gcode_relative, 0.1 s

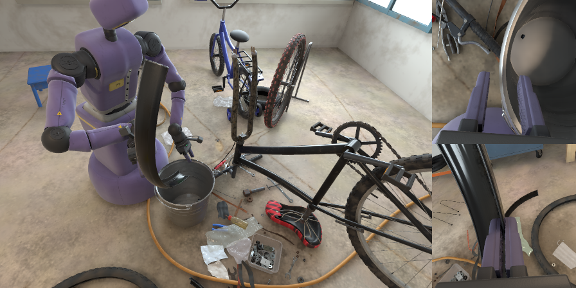R 500 -208 598, 83 -52 -18, -55 -82 -15, 3. L 343 151 270, 38 14 -91, 36 -93 0, 28. Camera 941 -456 1158, -43 59 -68, 79 61 3

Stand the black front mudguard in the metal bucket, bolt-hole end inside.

T1 G91 G1 X0.0 Y0.0 Z0.0 A0.0 B0.0 C0.0 S0.4
T2 G91 G1 X-4.8 Y0.6 Z14.4
